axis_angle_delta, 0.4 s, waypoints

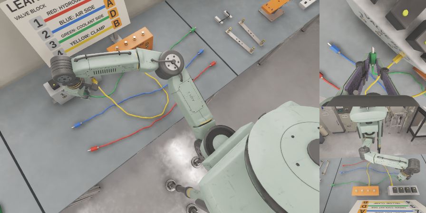R 745 262 87, 5 -5 -100, 64 -77 7, 17. Base. Camera 313 264 902, 22 -26 -94, -63 -78 7

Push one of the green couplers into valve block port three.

position: -0.2 -1.4 -0.3; rotation: 0.07 0.08 -0.99 18.1; gripper: 0.0
